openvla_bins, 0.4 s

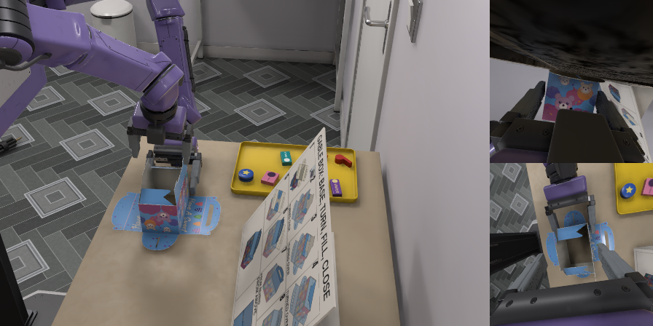R -171 -21 1173, -8 62 78, 99 13 0, 94. L -168 50 1280, -8 83 -55, 100 5 -6, 94. Base. Camera 837, 0 -81 -59

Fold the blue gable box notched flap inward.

128 128 128 128 128 128 255 128 128 128 128 128 128 255 128 128 128
